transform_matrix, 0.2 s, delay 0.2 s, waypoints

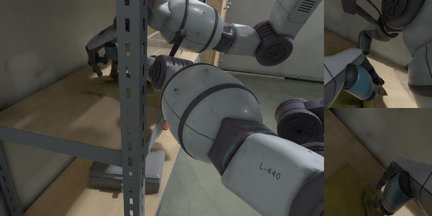R 744 -199 480, 4 -27 -96, 100 4 3, 13, tips 22 35 153, 23 84 156, 9 54 90. L 587 -217 512, -1 -94 -35, -100 0 1, 0, tips 21 -49 153, 25 -68 156, 9 -56 79. Camera 359 517 757, 22 -86 -45, -96 -27 4
right matrix: -0.026 0.999 0.041 0.744 0.962 0.036 -0.270 -0.199 -0.271 0.033 -0.962 0.480; gripper: 0.013; thumb: 0.022 0.035 0.153; index: 0.023 0.084 0.156; middle: 0.009 0.054 0.090
left matrix: 0.007 -1.000 -0.005 0.587 -0.353 0.002 -0.936 -0.217 0.936 0.009 -0.353 0.512; gripper: 0.000; thumb: 0.021 -0.049 0.153; index: 0.025 -0.068 0.156; middle: 0.009 -0.056 0.079

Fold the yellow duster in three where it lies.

right matrix: -0.025 0.999 0.042 0.749 0.965 0.035 -0.262 -0.198 -0.263 0.034 -0.964 0.480; gripper: 0.019; thumb: 0.021 0.031 0.153; index: 0.022 0.085 0.155; middle: 0.009 0.054 0.093
left matrix: 0.005 -1.000 -0.018 0.588 -0.353 0.015 -0.936 -0.214 0.936 0.011 -0.353 0.510; thumb: 0.022 -0.055 0.151; index: 0.026 -0.059 0.153
